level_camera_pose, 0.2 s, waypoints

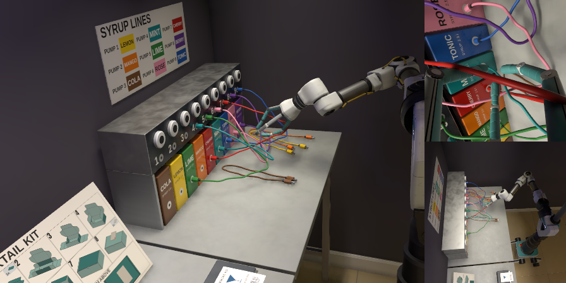R 131 666 1554, -71 64 31, 16 58 -80, 26, tips 0 -20 199, 15 8 199, -18 10 199. Base. Camera 1681, -4 41 91, 99 10 0
R533666639429564531516558420026t500500500i500500500m500500500 B500500500

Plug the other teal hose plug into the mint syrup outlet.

R544657630450584519487514402030i505504501m499500500
